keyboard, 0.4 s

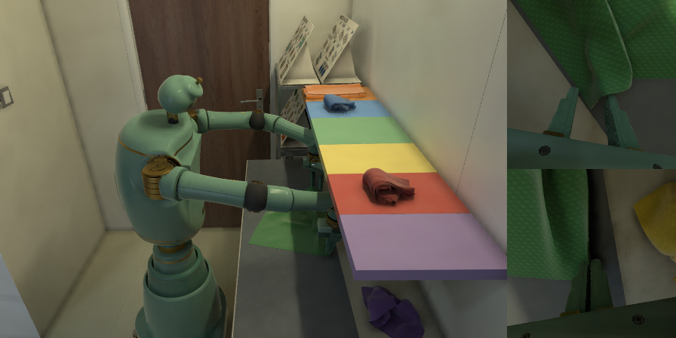R 240 894 1011, -8 99 7, 100 8 -2, 2. L 248 858 1382, 5 100 -8, -68 10 73, 32. Base. Camera 1767, -2 49 87, 100 3 0

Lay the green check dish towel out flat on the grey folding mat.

L> d5 r5 w1 i1 q15 l2 z7
